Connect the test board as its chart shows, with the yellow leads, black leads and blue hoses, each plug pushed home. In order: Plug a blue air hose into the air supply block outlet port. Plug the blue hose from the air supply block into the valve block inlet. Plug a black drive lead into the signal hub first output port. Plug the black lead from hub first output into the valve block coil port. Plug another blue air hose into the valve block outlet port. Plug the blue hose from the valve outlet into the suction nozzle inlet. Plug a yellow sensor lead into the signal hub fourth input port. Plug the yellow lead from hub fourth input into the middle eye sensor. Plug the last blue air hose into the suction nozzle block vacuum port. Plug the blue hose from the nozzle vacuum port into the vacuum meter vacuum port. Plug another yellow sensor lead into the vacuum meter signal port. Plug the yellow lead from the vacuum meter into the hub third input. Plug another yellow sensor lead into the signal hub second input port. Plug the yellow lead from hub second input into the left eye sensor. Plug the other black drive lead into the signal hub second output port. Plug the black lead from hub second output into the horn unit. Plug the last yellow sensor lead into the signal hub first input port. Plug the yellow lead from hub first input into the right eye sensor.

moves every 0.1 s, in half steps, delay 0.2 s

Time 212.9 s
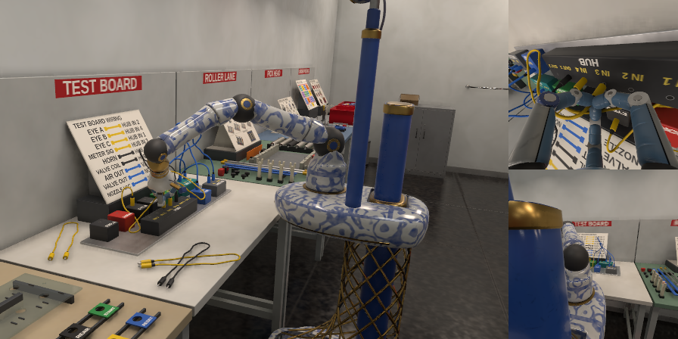C514 R426625623499581559414529458001t500492634i506504630m493508635e489543625

hold
hold
hold
hold
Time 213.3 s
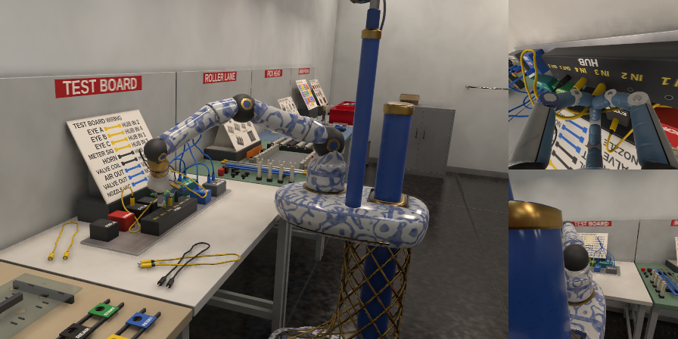C514 R426625623499581559414529458001t500492634i505504630m493508635e489543625

hold
R502506500492500499500e499496518
R502512500484500499500e499492536
R502516502484500499500e498494528
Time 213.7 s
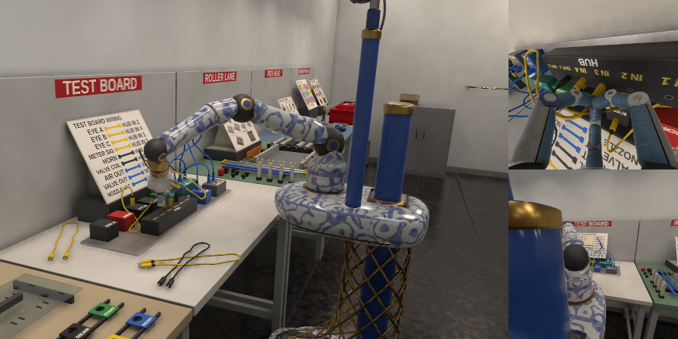C514 R426625623499582557414528458001t500492634i505504630m493508635e489543627

R500520500490500499500
R500522498494500498500
R500522500
R502524500
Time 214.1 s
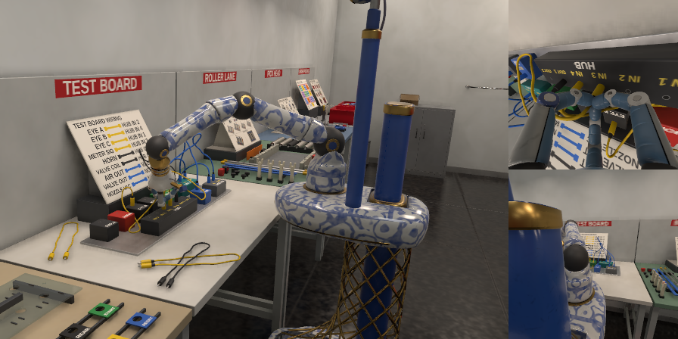C514 R426627623499586551414525456001t500492634i505504629m492508635e489542631

hold
hold
R502516498
R502510498t500516488i489493491
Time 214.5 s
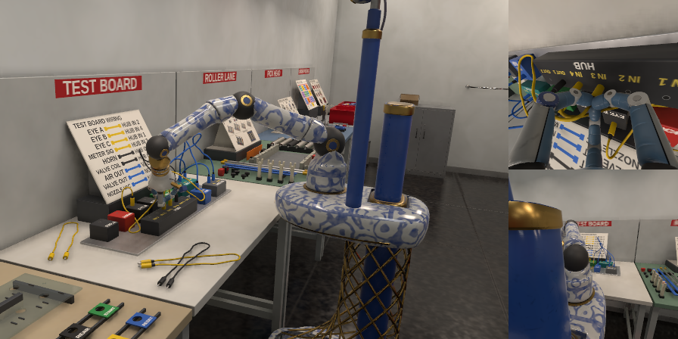C514 R426627623499586551414525456001t500492634i505504629m492508635e489542631

R502506498t500512491i492495494m516488486
Rt500504496i499499500m507493493
R502506498t500493498i508504503m495500497
Rt500489498i512506503m491502497
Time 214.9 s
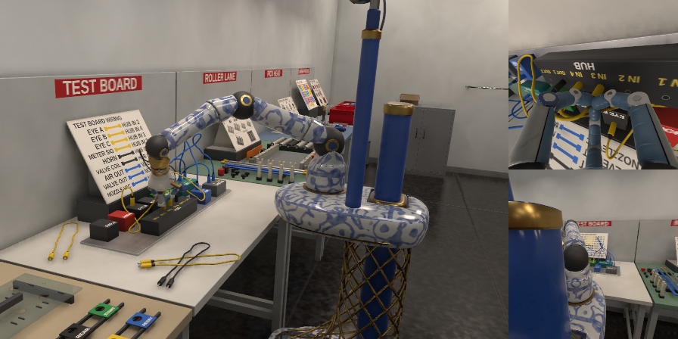C514 R426627623499586550414525455001t500491634i505504629m492508635e489541631

Rt500488500m491503498
Rt500493500m492503499
Rt500498500m497501500
R500498502t500499500i503502500m498501500
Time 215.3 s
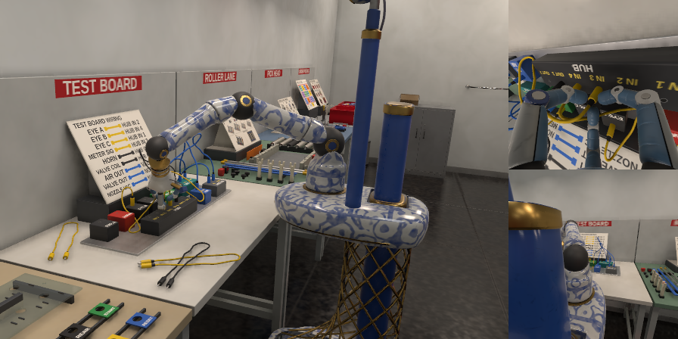C514 R426628623500587550414525455021t500481632i515509632m484509632e489542631

R500492500t500496500i505503500m497502501
R500482496
R499464490
R499446486t500498500m498501500
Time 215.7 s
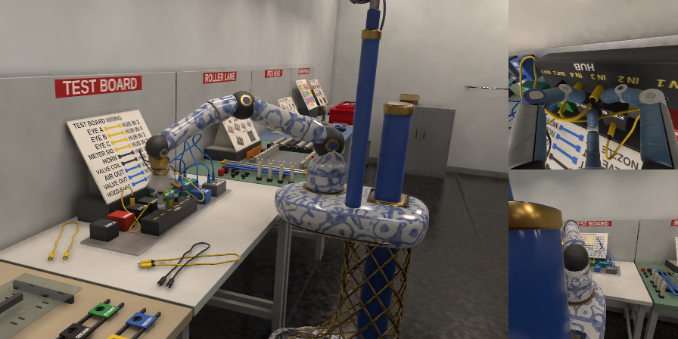C514 R426626622500586550414526455030t500477632i520512632m480511632e489541631

R503428482t500496500i503502500m496502500
R504420478498498500500t500498500i502501500m498502500
R503428482494498500500t500496500i504502500m496503500
R503442488488498497500
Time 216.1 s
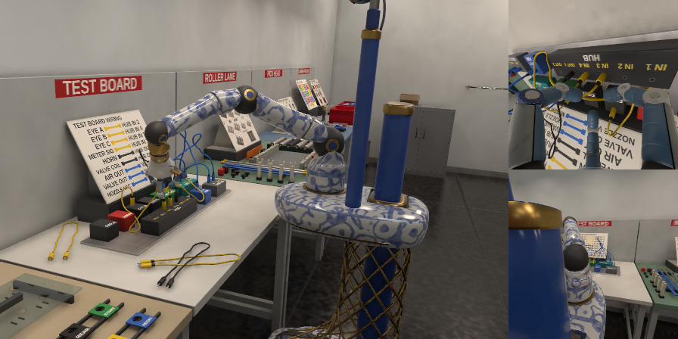C514 R426611618499587549414525455037t500473632i523513633m477513632e493534629

R504460500480496494500
R507478511472494494500m499500500
R509484515468492494500e511474565
R509484515468492494500t500501500i499500500m501499500
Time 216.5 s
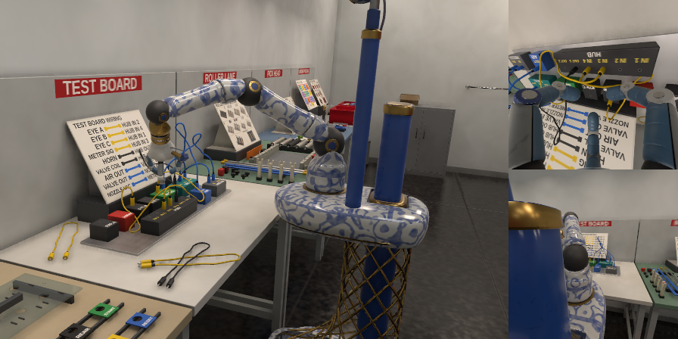C514 R428602618500593536417520448043t500471632i525514633m474515632e495528635

R509486517468492496500
R509488517468492496500m501500500
R511488517466490495500m501500500
R511486515466490495500
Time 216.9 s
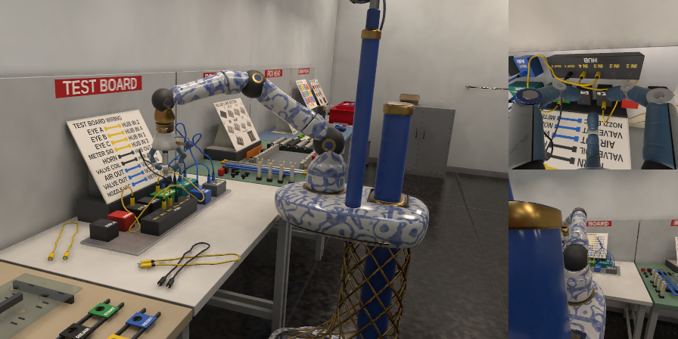C514 R430599620502599514421510439041t500472632i525515633m475514632e499523649

R511486515468492498500t500502500i497498499m503498499
R507490513472494498500t500500501i500499500m500499500
R505492510478494498500t500503499i496498498m503498498
R504496506484496499500t500500501i500500501m500500501
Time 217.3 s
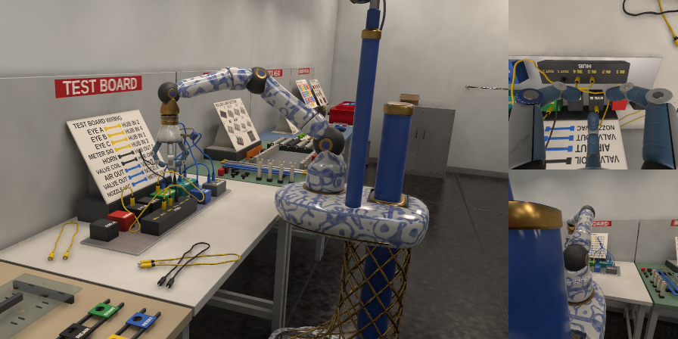C514 R432596623503599490425496434038t500473632i523513632m477513632e502522661

hold
R500498500m499501501
R500498500t500499500
Ri501500500
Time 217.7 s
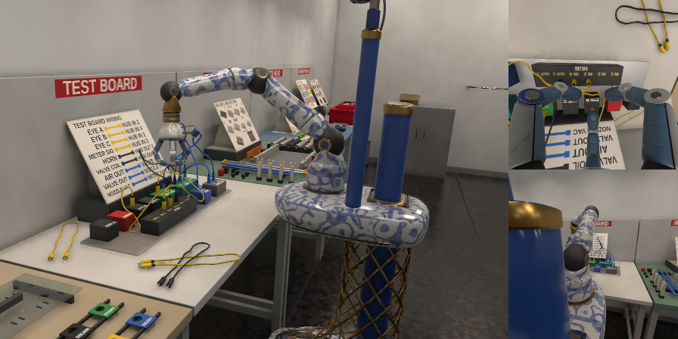C514 R432595623504599484427492433038t500473633i523513633m477513633e503522664

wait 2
B501502500
B504509500
B507518500
B511528500
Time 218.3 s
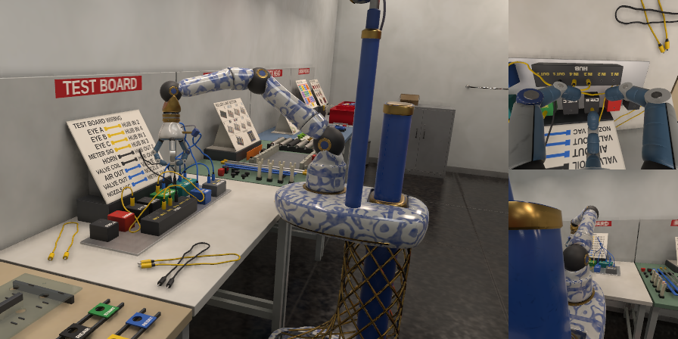C514 R432595623504599483426492433039t500472633i524513633m477513632e502522663

B514537500
B517544500
B520550500
B522556500
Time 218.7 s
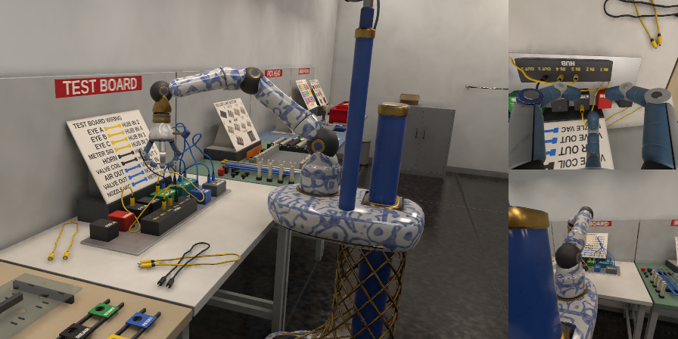C514 R422595611504599483426492433039t500472633i524513633m477513632e491522650

B523559500
B523561500
B524561500
B523559500
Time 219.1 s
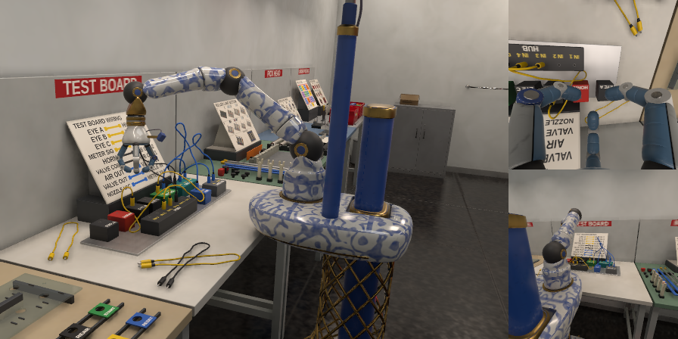C514 R404595591504599484426492433039t500472633i524513633m477513632e473522629

B522557500
B520552500
B518545500
B515538500
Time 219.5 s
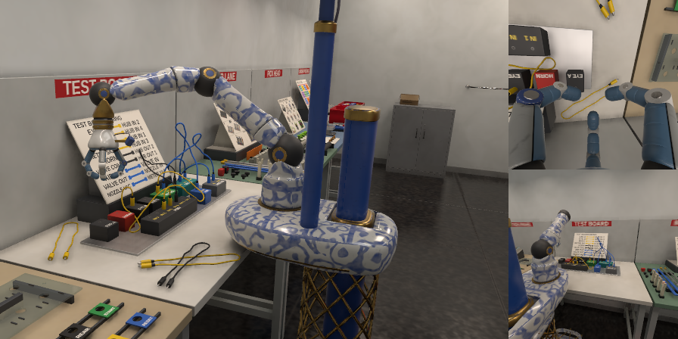C514 R386595570504599484426492433039t500472633i524513633m477513632e455522609

B511529500
B507520500
B504510501
hold
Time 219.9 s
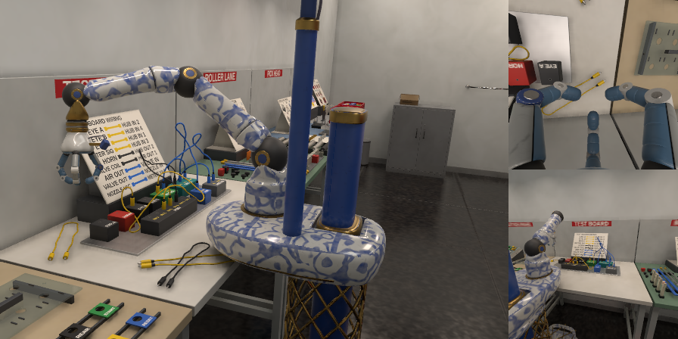C514 R375596557504599484426492433039t500472633i524513633m477513632e446522598

hold
hold
hold
hold
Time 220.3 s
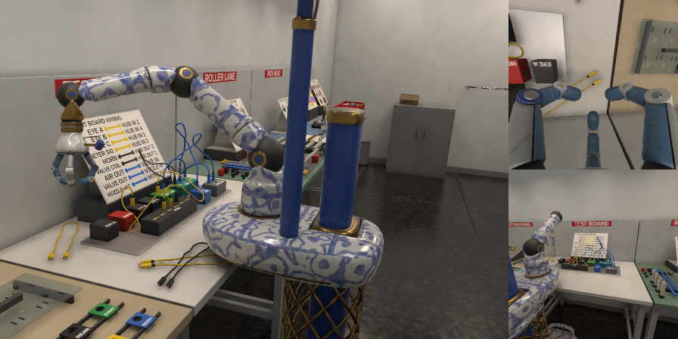C514 R374595556504599484427492433039t500472633i524513633m477513632e445522597

R500506500498500500500t500501500i499500500
R490540501488500497500
R480578504476500494500
R477594508470500494500m501500500
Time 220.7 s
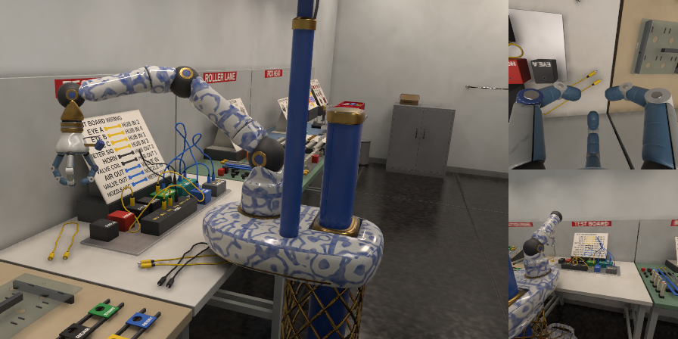C514 R374597556504598482427491433038t500473633i524513633m477514632e443525599

R479594508468500494500m501500500
R479592510470500494500t500501500m501499500
R481588511472500496500
R485566509480500496500
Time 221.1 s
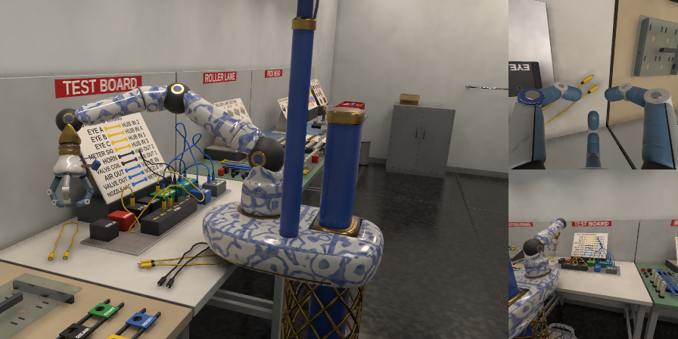C514 R370615557509593464426482435037t500473633i523513633m477514632e438538605

R492538505488500499500
R496518502494500500500
hold
hold
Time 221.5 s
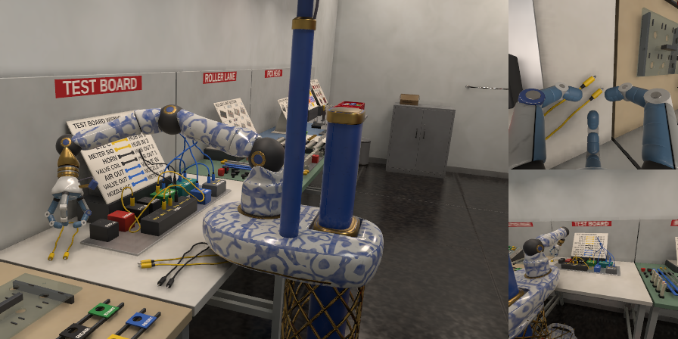C514 R367630558512585449426474439036t500474633i523513633m478513632e434555608

hold
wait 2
R500498498
hold
hold
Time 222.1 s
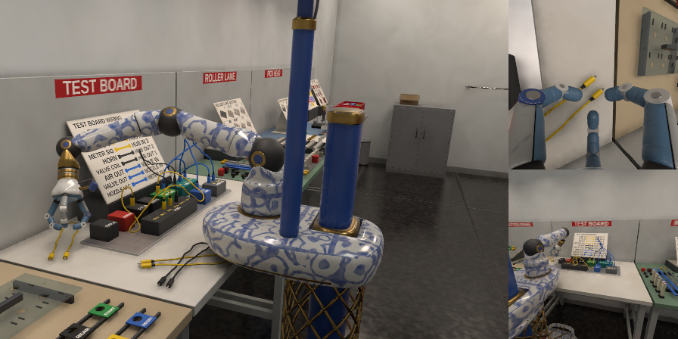C514 R366630558512585449425474439036t500474633i523513633m478513632e434554608

hold
R498524496t500505500i495497500m504498500
R499548490500500502500
R501556486m504498500e494534502
R503552488t500500499i498499499m502499499
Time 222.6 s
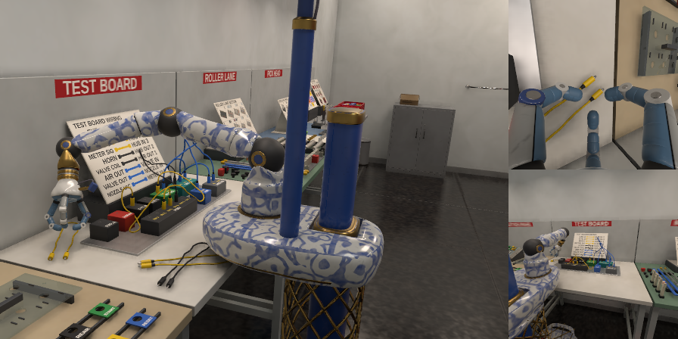C514 R366634558512585449425474439032t500476633i521512633m479512632e433557608

R503542492t500504497i493496495m507496496
R503532492t500500499i498499499m502499499
R503526492t500504498i493496496m506496497
R503524492t500499502i503502503m497502503
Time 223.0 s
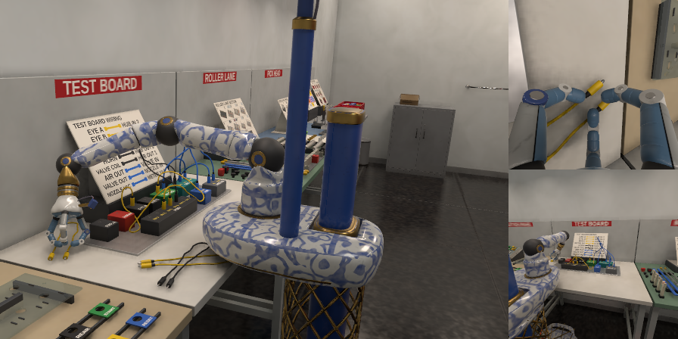C514 R367644555512585449426473439022t500480631i516509631m484509631e432563607

R500518494i503502502
R502512496
R502512496m494502503
Rt500502501i498499500m499499502
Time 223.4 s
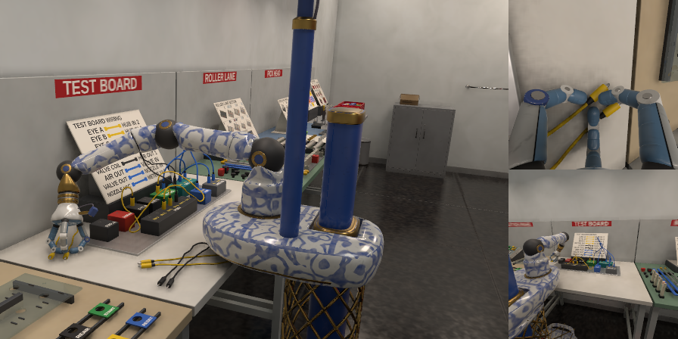C514 R367648554511585449426473439020t500481632i516510632m486509631e431565607

Rt500504501i496498500m501498502
Rt500504501
Rt500504501i499499500m502497501
Rt500504501i501500501m503497501
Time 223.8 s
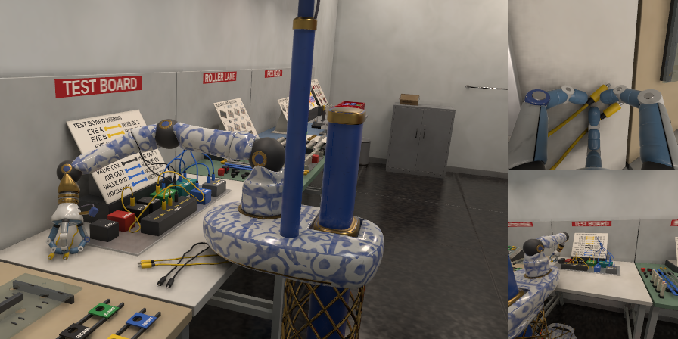C514 R367648554511586450426473439018t500484632i516509632m486509632e431564606

R502512496498500498500t500504500
Rt500499500m503496500
Rm503496500
Rm503496500
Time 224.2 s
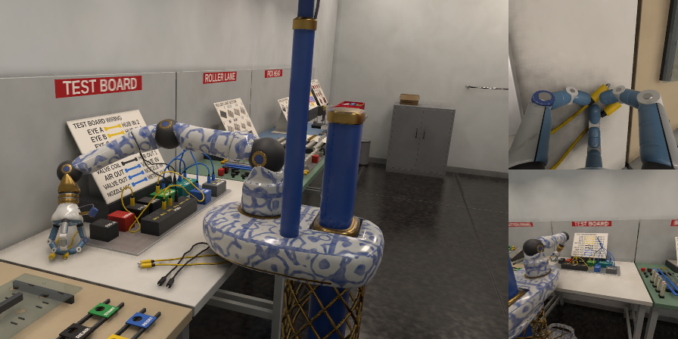C514 R367648554511585449426473439013t500488633i516510632m490508633e431565607

Ri501500501m503496501
Rt500502499i497498499m502497498
Rt500503499i495497498m503496497
R504508498
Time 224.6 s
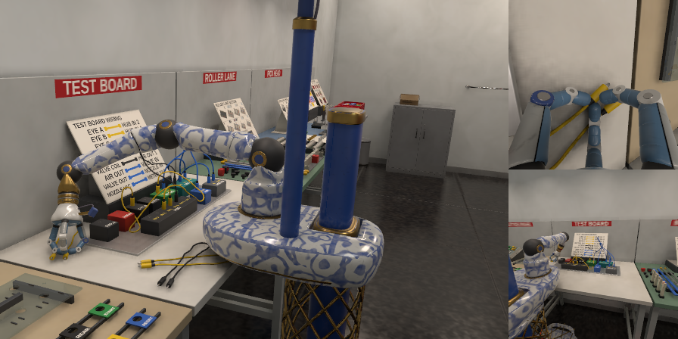C514 R367648554511585449425473439012t500487632i516509632m493507633e431565606

R504502496
R502492496
R502474498
R502458498t500504498i497499499m504495496
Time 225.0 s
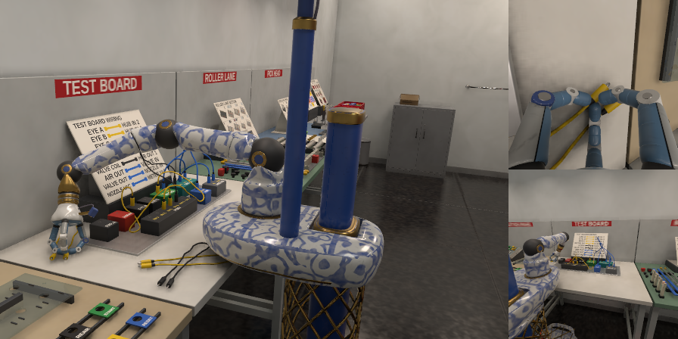C514 R367648554511585449426473439009t500488632i514508631m493507632e432564607

R500452500i497499499m505495496
R498454500t500505498i497498499m506494495
R500472500t500506497i496498498m507494494
Rm508493493
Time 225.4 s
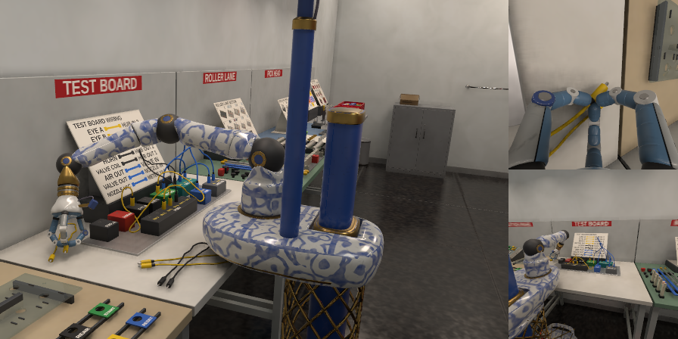C514 R367639553511585449426473439007t500488632i511507630m493506633e433558607

R500500500t500507495i496497497m509493492
Rt500508495i495497497m510492491
R502496502502500500500
R513474513514502501500t500508495i496498498m511491490
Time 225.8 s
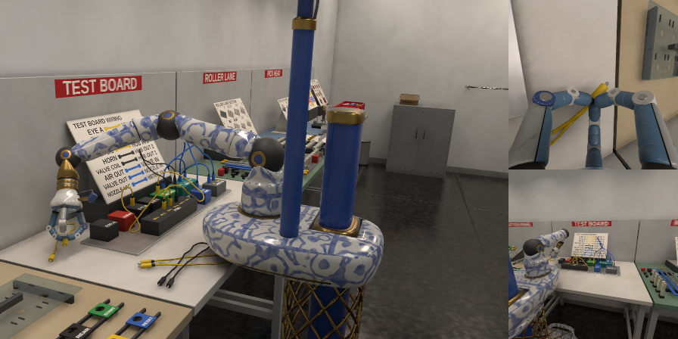C514 R367637553512585449425473439004t500489632i508505628m493507633e433557607

R526450526528506504500
R534438529536508505500t500509494i495498497m513489489
R534440529536508505500t500510494i494497497m513489488e533404484
R532440529536508505500m514488488e536412479
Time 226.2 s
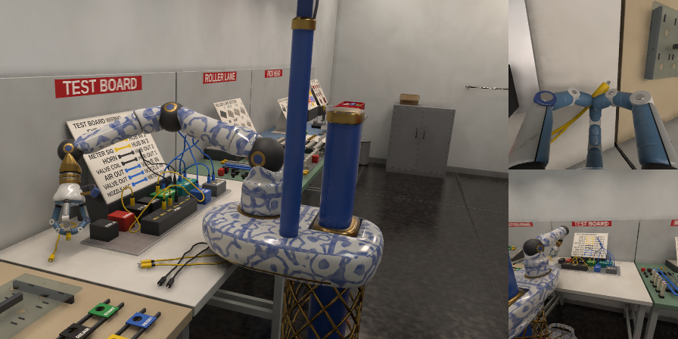C514 R371630557508592461424480438002t500490632i507503627m494507633e438541607

R532438531536508505500t500511493i493497496m514488487e536418471
R533440535536508503500t500512492i492496495m515487485
R539448541534510503500t500512491i491496494m516486484
R546458550532512502500t500513491
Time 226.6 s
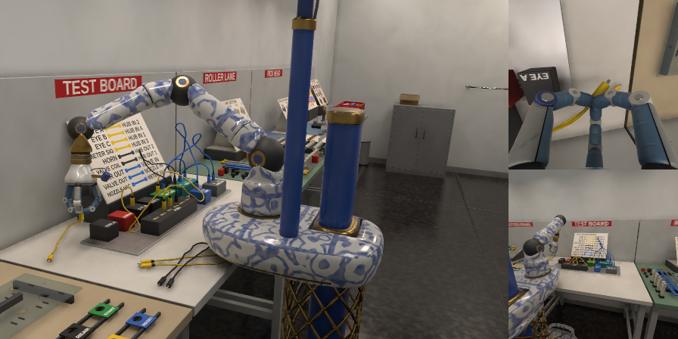C514 R377618564503599483421492439001t500491632i507503628m494508634e444527604

R554468558530512500500i490495493m517485483
R559476567528514498500
R563484571526516498500t500514490i489495492m517484482
R566488575528516498500m517484481
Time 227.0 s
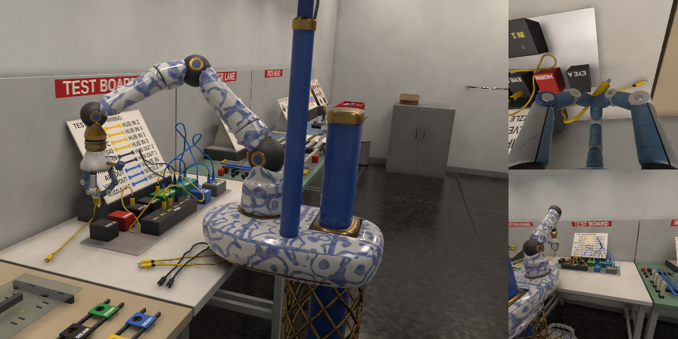C514 R389608577500600510415505447001t500491633i507503628m495508634e457509597

R569490573528516496500m517484481e543466487
R563494565530514496500e531476486
R556500558532512496500
R549506548533510494500
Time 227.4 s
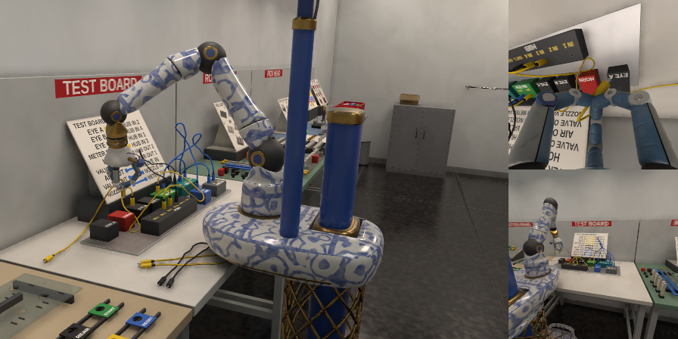C514 R404606594504595530410516460001t500492633i507503628m496508634e467501594

R541510541535508495500
R533518535535508495500
R530524532533508494500m517484481
R528534530529504494500
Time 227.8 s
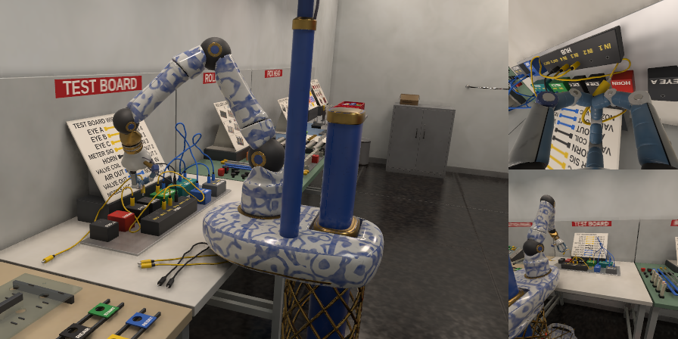C514 R414607605509585552408527472001t500492633i507503628m496508634e466501590

R526542526524504496500
R522544522516502497500
R517542515510502499500
R513532511
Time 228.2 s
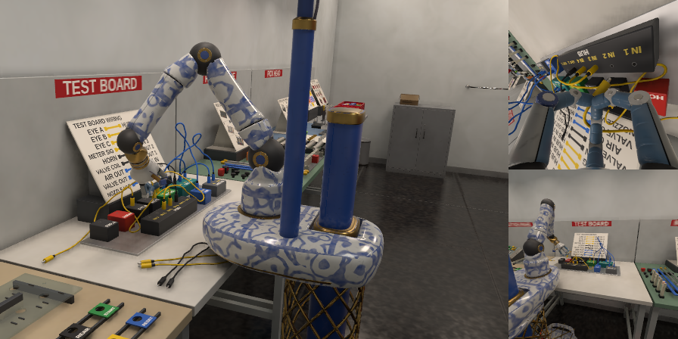C514 R420615612514573567408534482001t500492633i507503628m496509634e458506589

R508520507502500500500t500511493i492497496m513486487
R504510502t500510493i493497496
hold
Rt500511492
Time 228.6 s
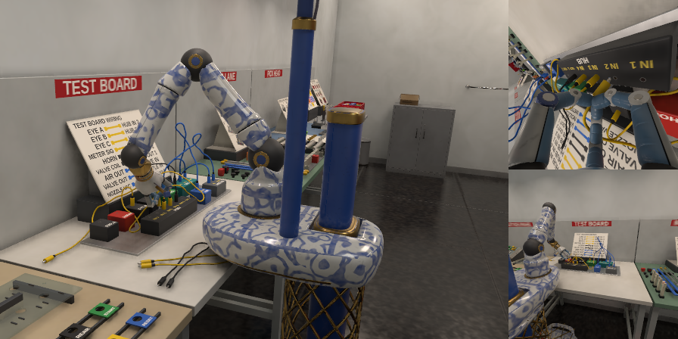C514 R423621614515571569408535484001t500492633i507503628m496509635e455509589

Ri492497495
R500500500
R492506501502500500500
R486512505504500502500
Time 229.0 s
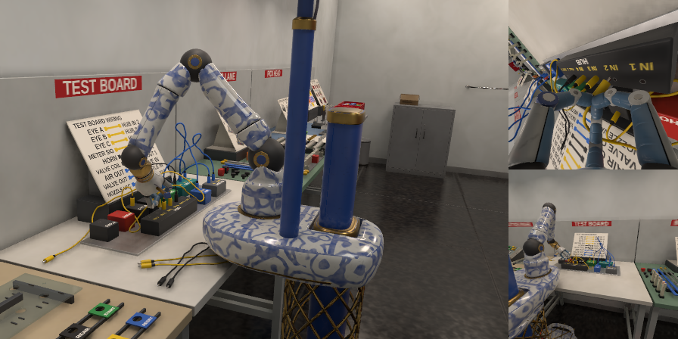C514 R423621614515571569408535484001t500492633i507502629m496508635e454509589

R487514507
R493508508
R497506510
R497508510
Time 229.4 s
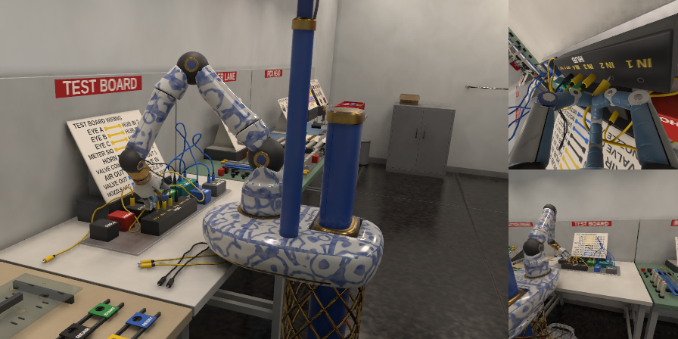C514 R420624615514570570408535484001t500492633i507503629m496508635e452512589

R498508506
R498506502498500500500e497506512
R502502494492500501500
R509498487484500503500m514486485
